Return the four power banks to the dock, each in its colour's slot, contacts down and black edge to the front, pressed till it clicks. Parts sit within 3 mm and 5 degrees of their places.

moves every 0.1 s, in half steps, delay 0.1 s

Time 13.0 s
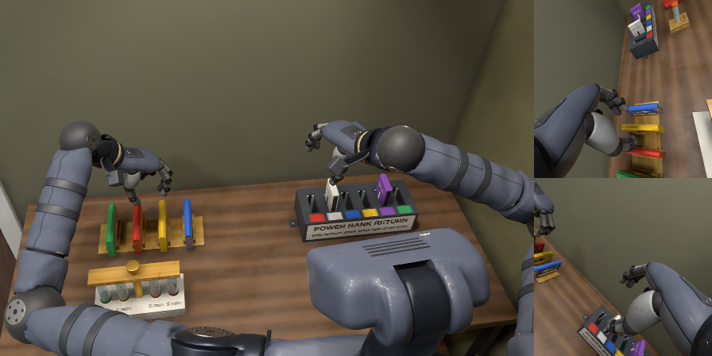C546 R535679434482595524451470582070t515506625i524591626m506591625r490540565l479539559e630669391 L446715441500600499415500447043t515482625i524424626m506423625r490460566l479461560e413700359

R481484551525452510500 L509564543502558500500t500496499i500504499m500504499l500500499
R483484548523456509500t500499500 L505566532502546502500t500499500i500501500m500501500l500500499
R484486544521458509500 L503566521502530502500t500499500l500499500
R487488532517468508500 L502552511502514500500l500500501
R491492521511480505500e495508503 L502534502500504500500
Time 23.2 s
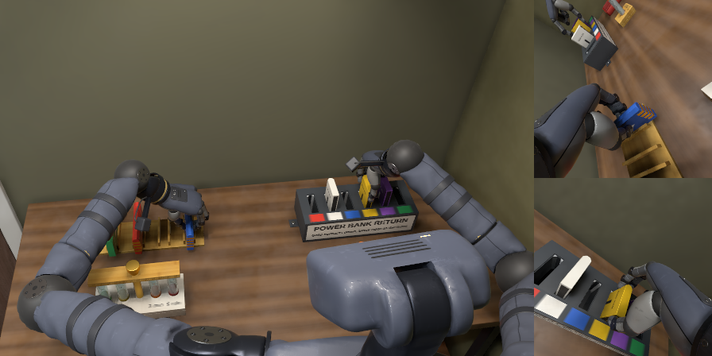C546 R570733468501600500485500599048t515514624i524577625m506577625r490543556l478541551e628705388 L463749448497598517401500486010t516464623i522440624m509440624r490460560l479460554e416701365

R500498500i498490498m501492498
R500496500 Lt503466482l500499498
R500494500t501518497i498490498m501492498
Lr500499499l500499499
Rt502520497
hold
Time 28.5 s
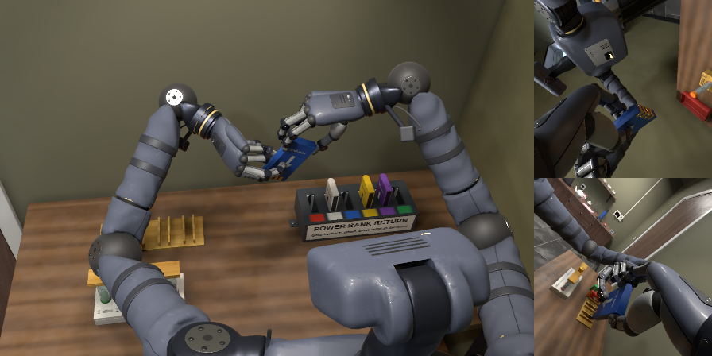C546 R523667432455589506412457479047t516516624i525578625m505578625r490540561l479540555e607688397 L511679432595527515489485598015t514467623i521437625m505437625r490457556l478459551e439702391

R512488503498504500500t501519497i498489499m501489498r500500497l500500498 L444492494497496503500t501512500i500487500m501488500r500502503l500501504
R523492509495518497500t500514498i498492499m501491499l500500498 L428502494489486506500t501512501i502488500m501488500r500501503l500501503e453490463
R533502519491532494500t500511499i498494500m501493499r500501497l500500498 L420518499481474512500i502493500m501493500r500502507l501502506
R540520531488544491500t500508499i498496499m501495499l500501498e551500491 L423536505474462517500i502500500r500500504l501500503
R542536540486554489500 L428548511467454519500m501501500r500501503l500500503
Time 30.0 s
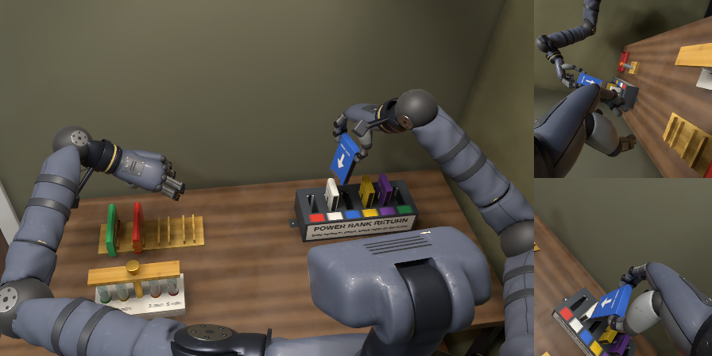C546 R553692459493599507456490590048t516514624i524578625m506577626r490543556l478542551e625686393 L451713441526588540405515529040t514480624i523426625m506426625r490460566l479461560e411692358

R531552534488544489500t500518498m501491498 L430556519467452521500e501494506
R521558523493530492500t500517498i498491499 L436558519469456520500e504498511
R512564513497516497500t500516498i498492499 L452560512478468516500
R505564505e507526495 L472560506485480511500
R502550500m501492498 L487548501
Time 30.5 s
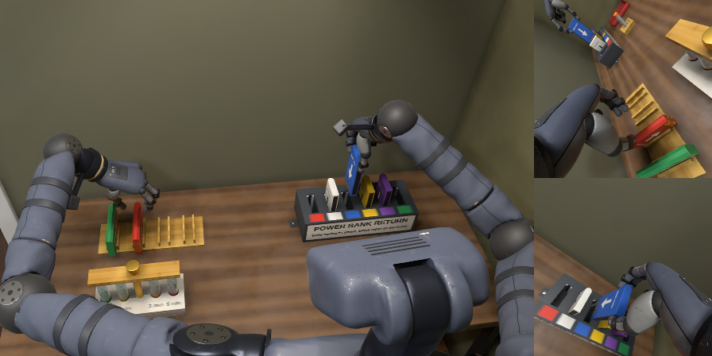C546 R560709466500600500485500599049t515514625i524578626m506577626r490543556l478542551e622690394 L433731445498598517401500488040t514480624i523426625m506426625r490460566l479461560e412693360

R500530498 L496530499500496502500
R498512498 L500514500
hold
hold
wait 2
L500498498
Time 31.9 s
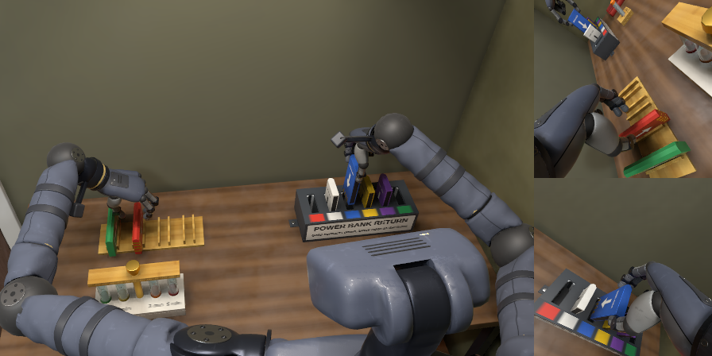C546 R560714466500600500484500599049t515514625i524578626m506578626r490543556l478542551e623692393 L433735445497598517401500486040t514480624i523426625m506426625r490460566l479461560e412694359

R500516500 L499532496498502500500
R502520500498500500500 L499542496t501496500i500503500m500504500
R502522500 L501544496t501495500i500504500
R502524498 L500540498t500492500i500508500m500508500
R500532498 L500526498t500489500i500511500m500511500
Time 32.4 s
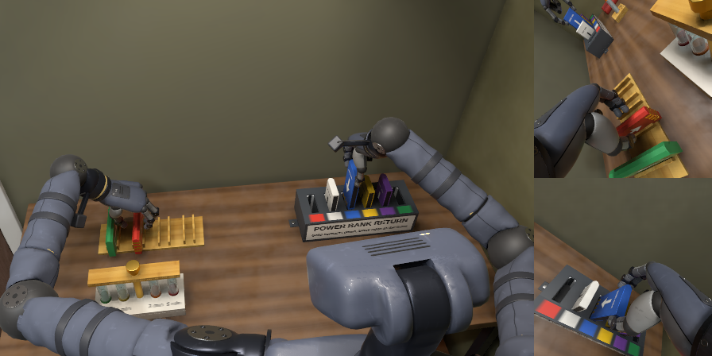C546 R560718467502600498485502599049t515514625i524578626m506578626r490543556l478542551e622694393 L433745444497599516401500487034t515478624i523428625m506429625r490460566l479461560e412696359

R500540500 L502514498t500490500i500511500m500511500
R500544500 L502506500m500504500
R500544498 L500504500t501492498i500503499m500503499r500500499l500499499
R500536498 Lt502478491i498509496m499509495r500500497l501499498
R498528498 L500502498t504466482i497516493m499517491l501500497
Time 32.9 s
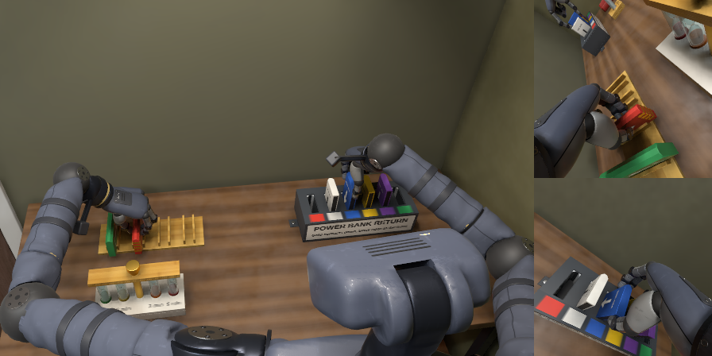C546 R560729466502600498485502599049t515514625i524578626m506578626r490543556l478542551e623700392 L433749444497599516401500487013t515467624i524439625m507439625r490460566l479461560e412697359

R498518500 Lt505466482i497518493m499518491r500500497l501500497
R500514500 Lt505466482i498519492m499519491r500500497
Rt501518497i498491498m501490497 Lr500500497l500500498
Rt502519497i498490499 Li497519492r500500497l500500498
R500504498t502520496m501489497 Lm494519490r500499497l500500498
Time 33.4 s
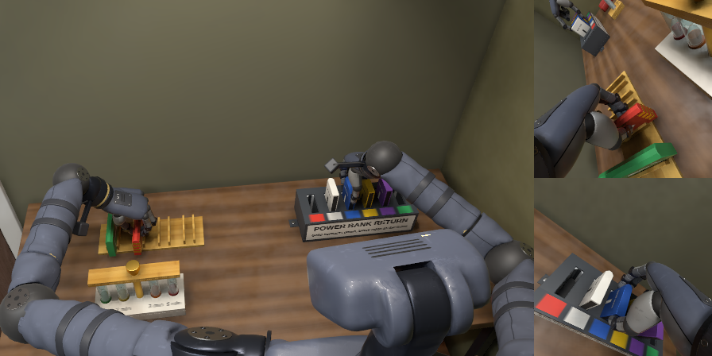C546 R560733466501600499485501599048t515514624i524578625m506578625r490543556l478542551e623702391 L433749444498599517401500487009t516465623i525440625m511440624r490460561l479461555e412697359

R500498498t502523496i498488499
R500496500m501487497 Lt503467483i496517493m495518491r500499498l500499498
R500494500i497487498
Rt501521496i497488498m501488497
Rt501520496i497489498m501489497 Lt505466482i498518492m497519490r500499498l500499499
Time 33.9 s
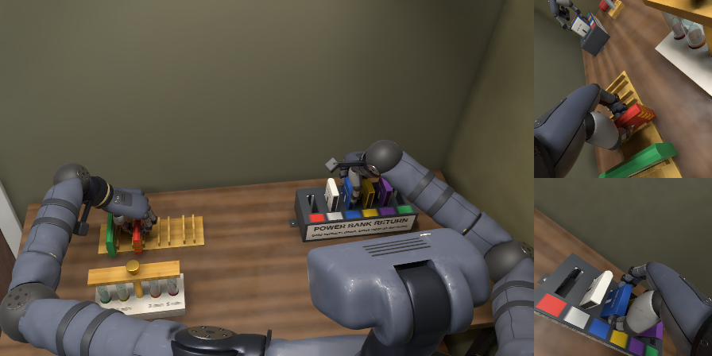C546 R560732466502600498485502599048t515515624i524578626m506578625r490543556l478542551e623701391 L433749444498599516401500487010t515464623i522440625m509440624r490459558l479460552e412697359

Rt501518497
Ri498490498
Rt501513498i498493499m501492498 L500498498i498517493r500498499l500499499
Rt500505500i499498500m500497500 L498488498
Rt500499500i500501500m500501500 L498470498t504467483
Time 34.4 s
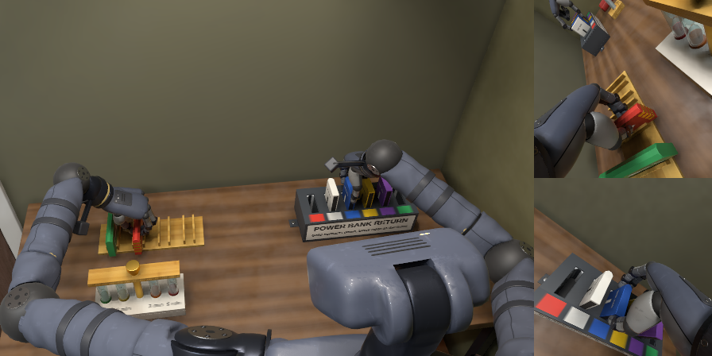C546 R560732467502600498485502599049t515514624i524579625m506578625r490543556l478542551e623701391 L433749444497599516401500487009t516465623i524440624m510440624r490458556l478458551e412697359

R500498498t500498500i500502500m500502500 L500442498502500498500
Rt500497500i500503500m500504500 L505422497502504498500
R502492500t500497500i500504500m500504500 L520418494508514493500t504468484i496515494e496476501
R500480500t500490500i499512500m500513500r500499502l501498503 L538424494515524489500
R497460495502496500500t500489500i500512500m500512500r500498506l500499503 L557438492520536484500
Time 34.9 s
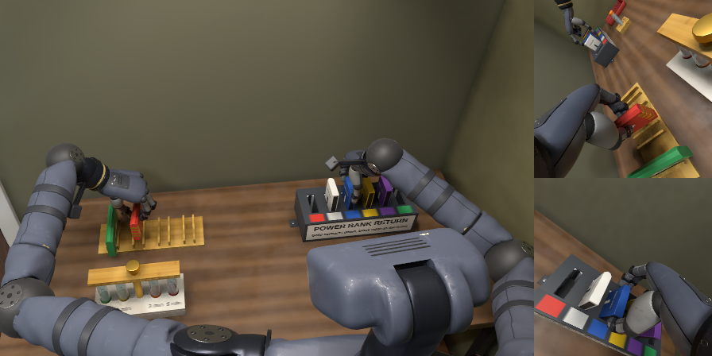C546 R560730467502600498485502599061t515509625i524585626m506585626r490543557l478542552e623700392 L437730443504597522400505497010t516465623i524440625m510440624r490457556l478458551e411692358

R492440488503488503500r500499504l501498505 L568450488525546479500t504469485
R485426476509476506500i500503500l500499503e523472499 L575456486526550477500
R474422461512464509500t500499500r500500502 L577454486526550475500
R465420453516456512500l500500502 L579454487528550475500
R460420450517450514500r500500502 L578456489528552475500
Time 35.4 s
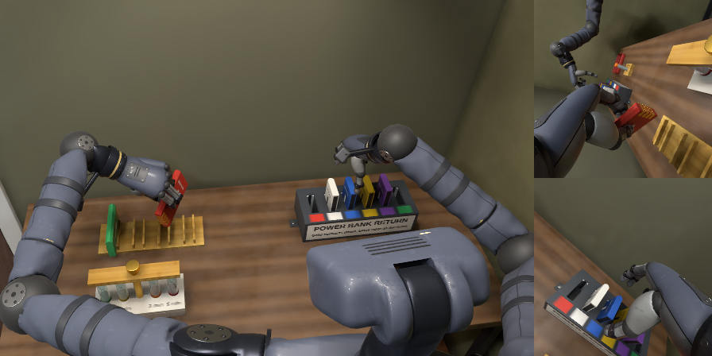C546 R555713461496600506465493593079t515500625i524594626m506594626r490541562l478540556e627695391 L456717441534587535410519539010t517465623i524440625m510440624r490457556l478458551e412694361

R458422448519448515500r500500502 L578456491528552477500
R458424448519448515500r500500502l500500502 L577458493528550477500
R460422448517448514500r500500502 L575458492528550475500
R460420450517448516500 L574456492526550475500e543516557
R456420449519448516500r500499501l501499501 L575458492526550477500e548510560
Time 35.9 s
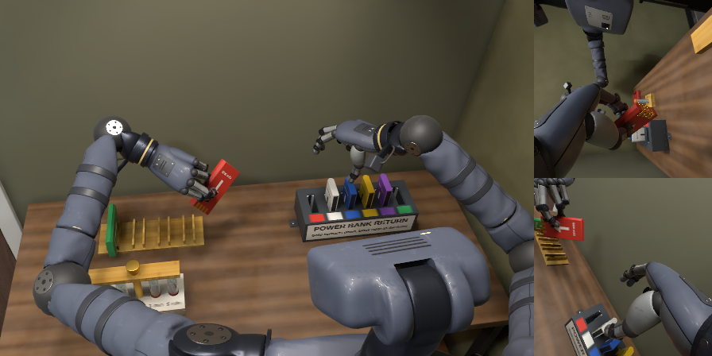C546 R543691447477596517428472563078t515500625i524594626m506594626r490541565l478540559e631694390 L479705438568566531444519581010t517465623i524440625m510440624r490457556l478458551e421701372

R454422447519448515500 L579458493528550477500e556510562
R456422449517448514500 L582458491528552477500e564506563
R459428452517450514500 L582456491528550477500
R465446464516460512500 L580458491526548477500
R471468475510470508500 L571462493523544479500e553470549
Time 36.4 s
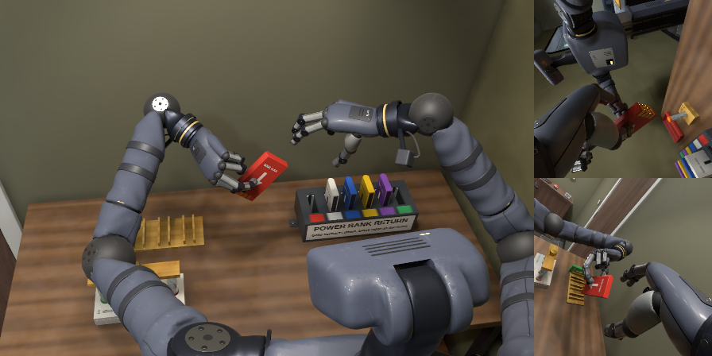C546 R529669433455588518413453514078t515500625i524594626m506594626r490540566l479539560e624691393 L503691435591542504496500600010t517465623i524440625m510440624r490457556l478458551e441703392

R479488485505482505500 L552470495518532483500e526454530
R487502493 L531480497512520490500e511460517
R493506496500498502500 L515492497507510495500e504480509
R498504500
R502500502500500500500 L500498500
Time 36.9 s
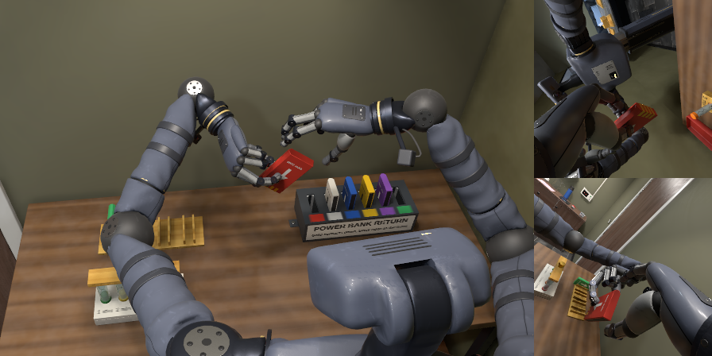C546 R526668431451586516414450506078t515500625i524594626m506594626r490540566l479539560e621692394 L512687433593534491514489598010t517465623i524440625m510440624r490457556l478458551e445695397

hold
hold
hold
Lt503469485i498514495m495519490
R500500498
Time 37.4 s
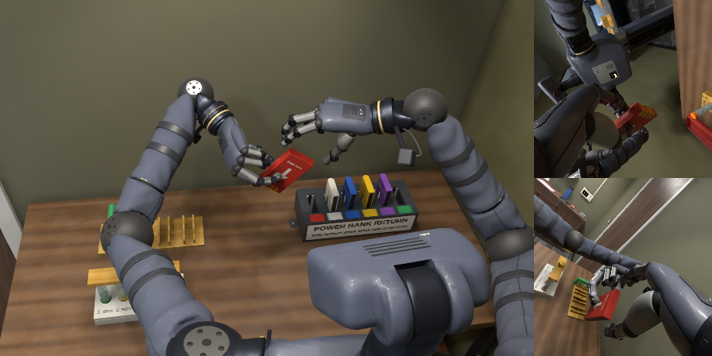C546 R526668431451586516414450506078t515500625i524594626m506594626r490540566l479539560e621692394 L512686433594534491513489599010t517465623i524440625m510440624r490457556l478458551e444695397

hold
Li497515494m499516492
hold
hold
R495512505489494502500 Lt502469485m497517491
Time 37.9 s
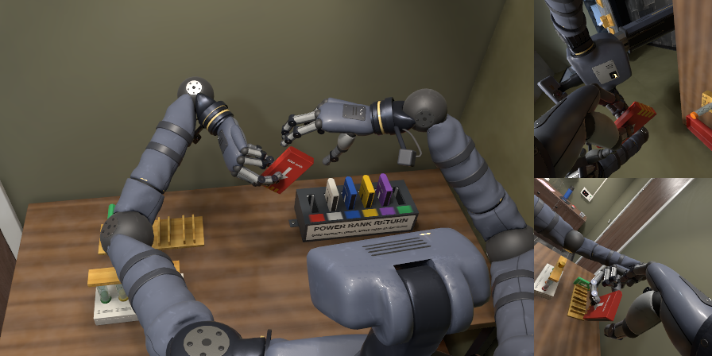C546 R526668431451586516414450506078t515500625i524594626m506594626r490540566l479539560e621692394 L512687433594534491513489599010t517465623i524439625m508441625r490457556l478458551e444695397

R490526510483488502500t500503500i500497500m500497500
R485530511487492501500t500505500i500498500l500500499
R485528505t500516500i499493500m500492499r500500498l500500498 Li498516494m503512494
R488520499t500505500i500495500m500494500r500500501l500501500 Lt501467483i498518493
R495512497t500510500i500490500m500488500r500500501l500500501 L500498498m503513493
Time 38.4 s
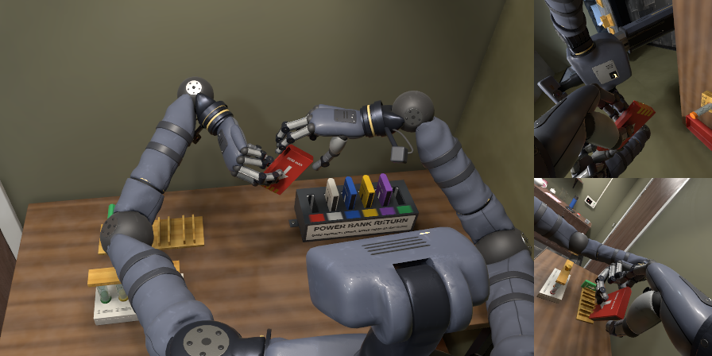C546 R523675432450586506414450506064t515509625i523589626m506588625r490540565l479539559e617695394 L512687434594534491513489599009t518465623i524439625m504442624r490457556l478458551e444695397

Rt500502500i501489500m500489501l500500501 Lt500468484i497517493m500516491
Ri500490500m500495500 Li496515494m499517491
Ri500500499m500499500 Lt500469485
Rt501519497i499494499m500493497r500500498l500500498
Rt503535492i498487498m500485495r500500497l501500497 Lt499477490i498512496m500513494
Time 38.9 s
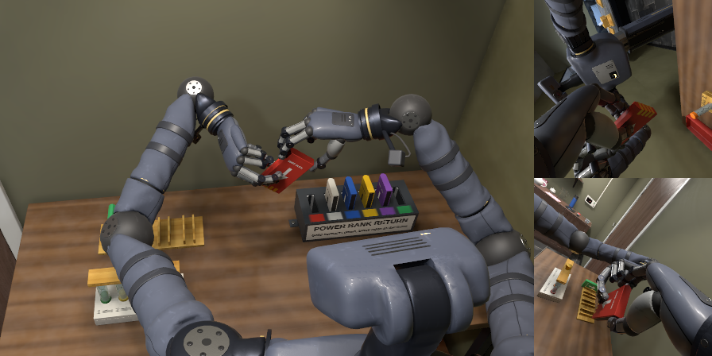C546 R523676432450586506414450506053t515512625i524581625m506579626r490540566l479539560e617696394 L512687434594534491513489599010t517464623i524439625m506440625r490457556l478458551e444695397

Rt504542488i498480497m500481494 L498498498t500492497i500504498m500504498
Rt503537489i498481497r500500497l501501497 L496498499t500501500i501499500m500499500
Ri498479496m500480494r500500497 L496498499t500502500i500498500m500498500e494492499
Rt502531492i498482497m500482496l500500498 L490496500t500502500i500497500m500497500e489484495
R502496498t502525495i498485498m500485497r500500497l500500498 L469488503t500503500i500496500m500496500e474460490
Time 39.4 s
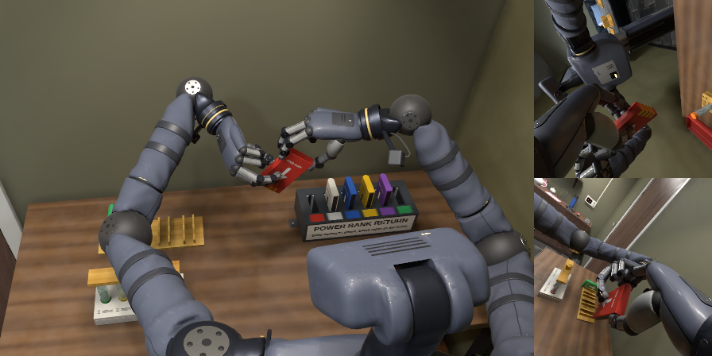C546 R523676432450586506414450506047t516516624i525580625m506577625r490540561l479540555e617696394 L511686434594534491513489599015t517468624i524437625m506438625r490457556l478458551e443693396

R504492499t501519497i498489499m500489498l500500498 L447484507497496503500t499513500i500488500m500488500r500502504l501502502e457438480
R508488502498504500500t500514498i498491499m501491498r500501497l500501498 L427492506490486508500l501503504e451452471
R515488507497512497500t500511498i498494499m501493498r500501497l500501498 L417506506483474513500t498509500i499493500r500502507l500501504e449476462
R518498518493524492500t500508499i499496500m501495499 L416524508477464520500l500501503e447490453
R519512527488536489500t500510499i499495500r500501499l500501499 L418536509472456526500t499501501e448498450
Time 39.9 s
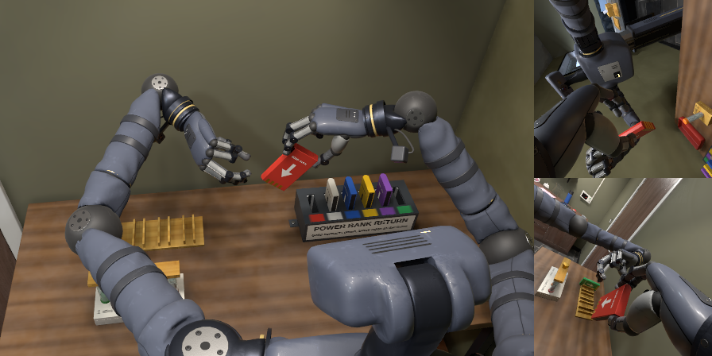C546 R525674434452587507413451512049t515514625i524579625m506577625r490541558l479540552e619694394 L493686436591541501500499600038t516480624i524426625m506426625r490459561l478460555e433684390

R517522533487544487500t501516498i499493499m500493498r500502499 L419540507469452528500r500500502l500500502e450500448
R515532536485548484500t501523496i498489499m500489497 L417542506467452528500r500500502l500500502e456498449
R512532538485548484500t502524496 L418544510467452528500e465494455
R514532538487548485500m500489497 L419544513469452528500r500500502l500500502
R516532538487550485500t501522496l500501499 L419542513469452528500
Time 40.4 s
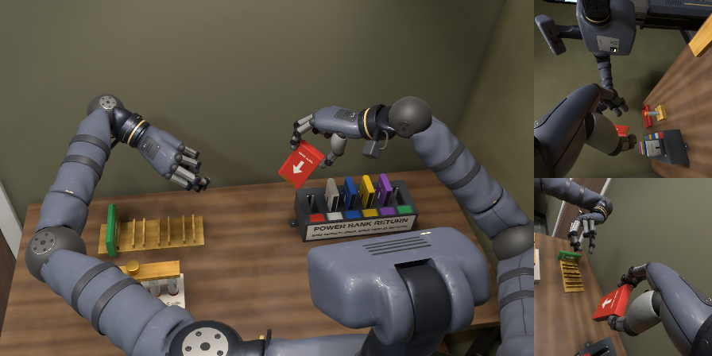C546 R530682443469594512422467553048t516514624i524579626m506576625r490543556l478541552e623689394 L470698439572566522454522586039t515480625i524426625m506426625r490459565l478461557e421683377

R514534538485550486500t501520496 L420542511469452528500l501500502
R512532539485550486500t501519497i499491499m501490498 L422544511469452528500
R514532540487548485500t501518497m501491498 L423546514469450528500
R514532540487548483500 L421546513469450528500
R514532538485548484500t500517498 L420544511469452528500
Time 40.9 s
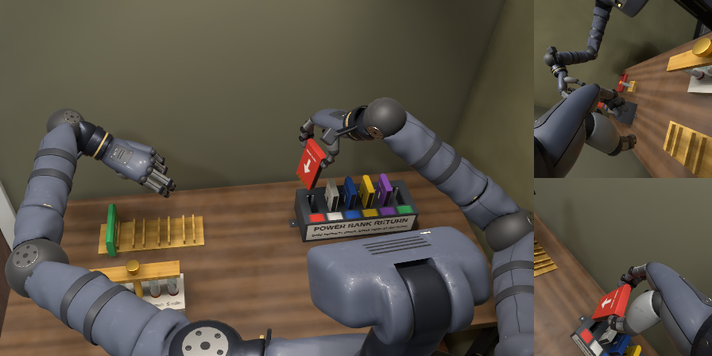C546 R535693455489599508456488589048t516514624i525579626m506577625r490543556l478542551e616682396 L445713443536590524413524543039t515480625i524426625m506426625r490459566l479461560e415682369

R515534536487544487500t500516498i498492499e463476508 L421542513469452528500
R513540532488538487500m500492498 L423544516469452528500e504490509
R509548523494526490500 L427546517472454526500
R505556513497514495500t501516498 L431548515474458525500
R503558507498506498500m501492498 L448552513479468520500
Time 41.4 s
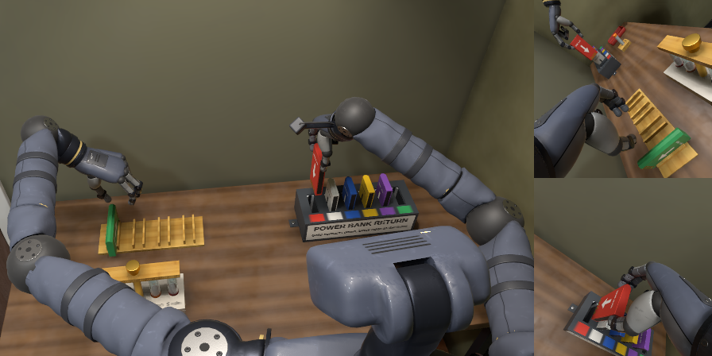C546 R538703462500600500483499599049t515514625i524579626m506577625r490543556l478542551e609679398 L424725446509599508400509500039t515480625i524426625m506426625r490459566l479461560e416681371

R500550502 L467552509487480513500
R498536498 L485546505
R500522498 L498532502500498502500
R500508498 L502514500
hold
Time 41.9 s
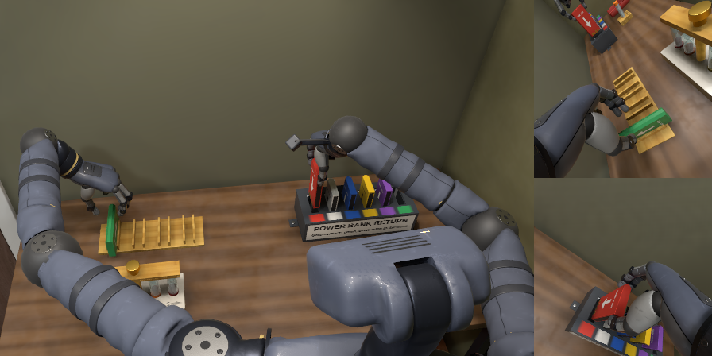C546 R538714463500600500484500599049t516514625i524579626m506577625r490543556l478542551e609686397 L418736448500600499401500486039t515480625i524426625m506426625r490459566l479461560e419684376

hold
hold
R503502503497502503500 L500512498
R505506503494502507500 L499528496t500495500i500503500m500504500
R504514501495502505500 L499542496i500504500
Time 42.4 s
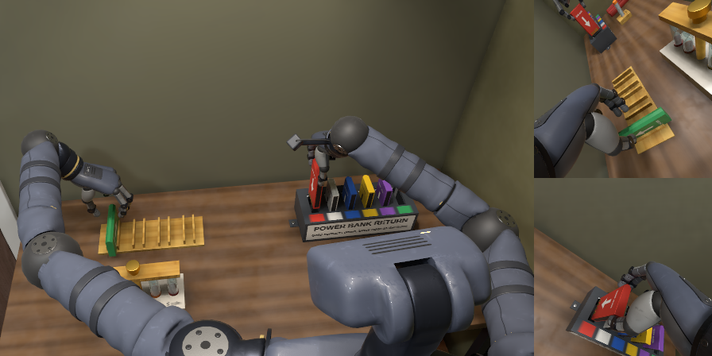C546 R538714463499600499485501599049t516514625i524579626m506577625r490543556l478542551e609686397 L418738447500600500401500487039t515480625i524426625m506426625r490459566l479461560e419685375

R500520500 L498550498t500492500i500508500m500508500
R498524498 L500542498t500488500i500511500m500511500
R498526498 L500526498t500488500i500511500m500512500
R500534498 L500512500t500497499i500503500m500502500
R502542498 Lt501490497i499504499m500504498r500500499l500500499
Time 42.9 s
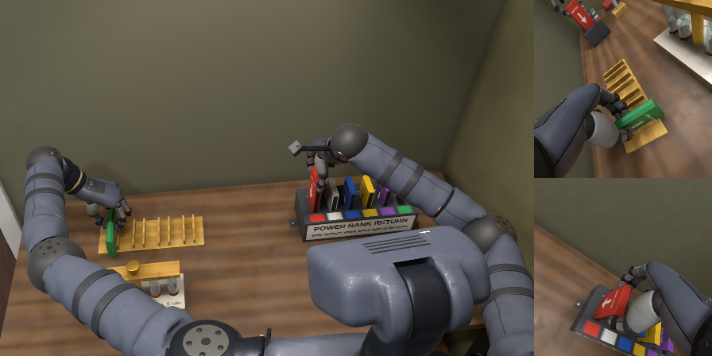C546 R538721463497600497486502599049t516514625i524579626m506577625r490543556l478542551e609690397 L417748447500600500401500486013t515467625i524438625m506439626r490459566l479461560e420689376

R502544500 L500502500t503476489i498510496m500510494r500500497l500500497
R500544500 L500502500t505464482i497518493m499518491
R500536498 Lt504465481i497518492m499518491r500500497
R500528498 Li498519492m499519491r500500497l501500498
R500518500t501517498i498491499m501491498 Lt504466482l501499498
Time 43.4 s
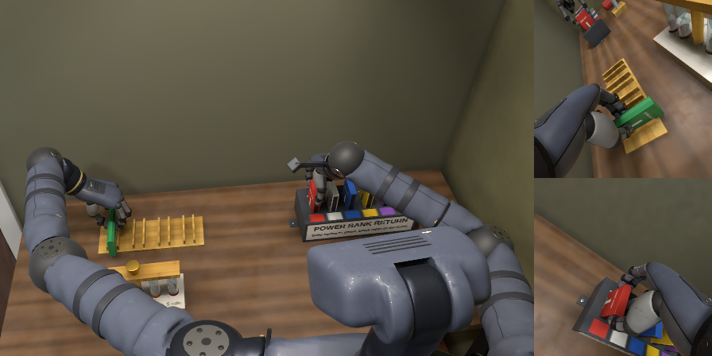C546 R538732463497600497486502599049t516514625i524579626m506577625r490543556l478542551e610696395 L417749447500600500401500487010t515463623i522439625m507439624r491459563l479461557e421689376

R500514498 Lr499500497l501499498
R500514498t501519497 Lm495519490r499500497l500500498
R500512498
R500506498 Lt503467483i495517493m494518491r500499497l500500498
R500498498t501519497i498490499m500490498
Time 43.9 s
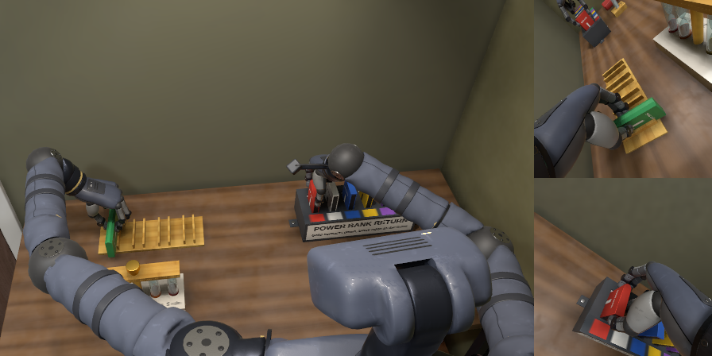C546 R538732463497600498486502599048t516515624i524579626m506577625r490543556l478542551e610697395 L417749447500600500401500486009t517464623i525440625m510439624r490460559l479460554e421689376

R500496498
R500494498 Lt505467483r500499499l500499499
Lt505466482i498519492
hold
Lr500499499l500499499
hold
R500496498t500513498i498492499m501492498 L500498498
Rt500504500i499497500m500497500 L500486498
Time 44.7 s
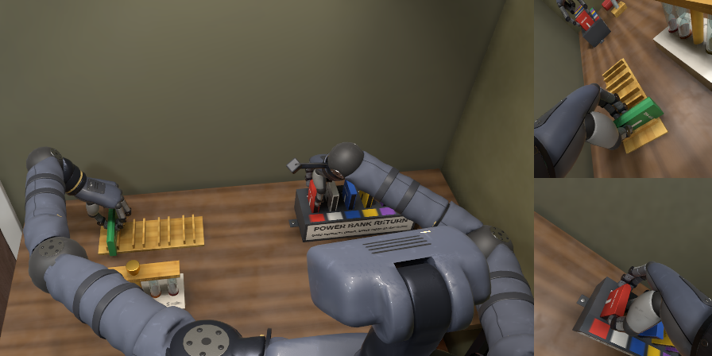C546 R538732463497600497486502599048t516515624i524580626m506577626r490543556l478542551e610697395 L417749447500600500401500487009t515464623i523439625m504439624r490457556l478458551e421689376

R500498498t500499500i500501500m500501500e503492503 L500470498
R500500498t500498500i500502500m500502500 L504442499e490472492
R500498498t500497500i500504500m500504500 L511422498498496498500e490462492
R500482498t500496500i500504500m500504500 L536422504490488492500
R497462495502498500500t500489500i499512500m500514500r500499502l500498503 L566438508479482485500
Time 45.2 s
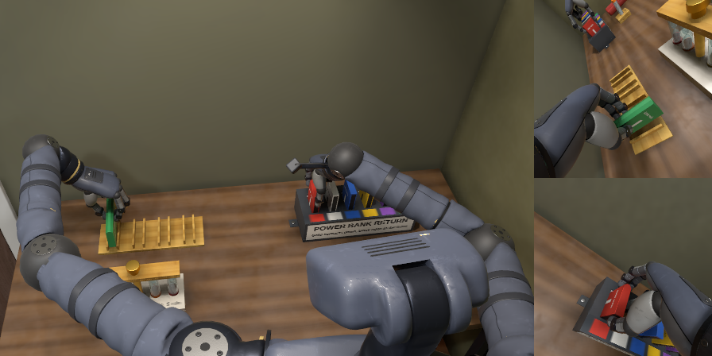C546 R538732463497600497486502599053t516512625i525582626m505579626r490543556l478542551e610695396 L418737447501600499401501485009t515464623i523439625m504440624r490457556l478458551e419684374

R488442491507488504500t500489500r500498506l501497505 L593454514468474479500
R474428488513476507500m501510499r500499504l501498506 L611464518463466473500
R460426479520462511500i500502499r500499503 L617468516459462471500t503466483
R449432470526450514500r500500502l500500504 L616468513459462471500e506504510
R442436465529444517500l500499502 L618470514459464471500e505502505
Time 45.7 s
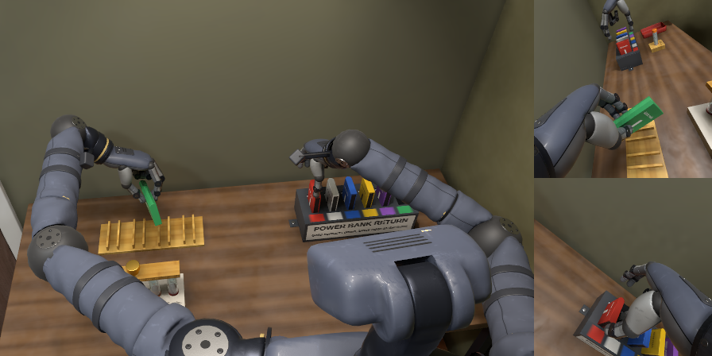C546 R532716460492600506469492595078t515500625i524594626m506594625r490541561l479540556e613691396 L444725450525593474410512458009t515464623i523439625m504440624r490457556l478458551e421684378

R441436462529444517500r500500502l500500502 L620472514459462471500e502508502
R440438466529444517500m500499500r500500502 L620474514460462469500e500510500
R441442469527446516500r500500502 L614476513460462469500e499518496
R446454474523452515500r500500502 L610478510461464471500e499528494
R455470482520460513500 L603478508465466474500e499532494
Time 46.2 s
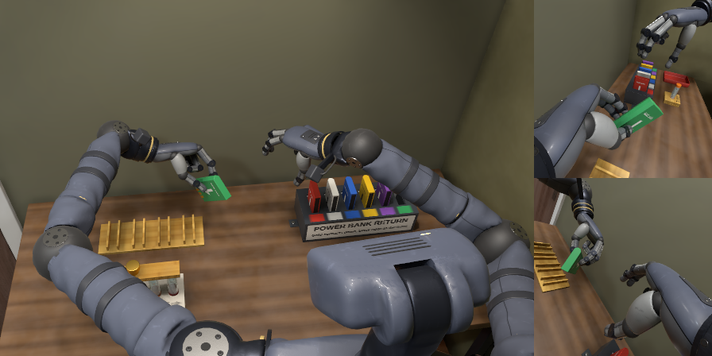C546 R514697451468592523428460557078t515500625i524594625m506593625r490541565l478539559e615692396 L481716453563564456436510424010t515464623i523439625m504440624r490457556l478458551e422688379

R470490489512476509500 L576482509474474480500e501522496
R484504497505490505500 L548488506482482488500e501516496
L524494503491490494500
Lt503467483
hold
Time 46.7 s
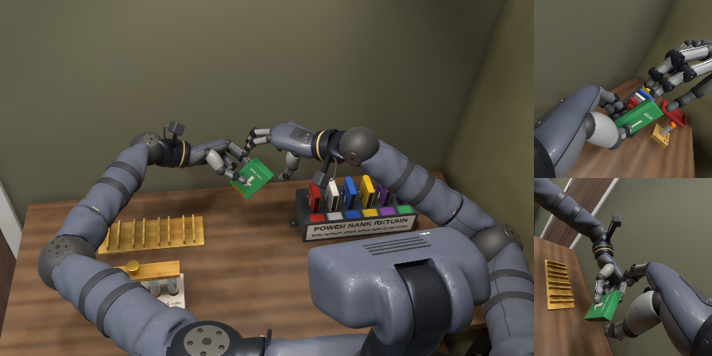C546 R508696449459588525423452542078t515500625i524594625m506593625r490541565l479540559e613694395 L497712455577547458451502413010t515464623i523439625m504440624r490457556l478458551e423691379

R500500498
hold
hold
R498514498499502504500
R496528499498502508500t500503500i500497500m500497500
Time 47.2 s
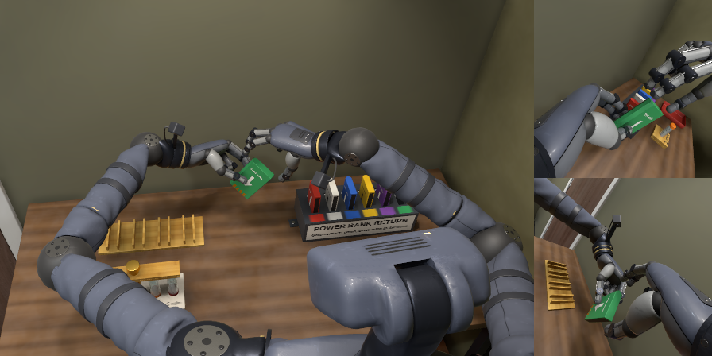C546 R508696449459588525423452542078t515500625i524594625m506593625r490541565l479540559e613694395 L497712455578547458451502413010t514464623i523439625m504440624r490457556l478458551e423691379

R493532503t500508501i500495501m500496500
R490528506t500502500i500496500m500497500
R491518504t499508500i500489500m500490500
R496510501t499508499i500489500m500488500
Rt500509499i500489500m500488500
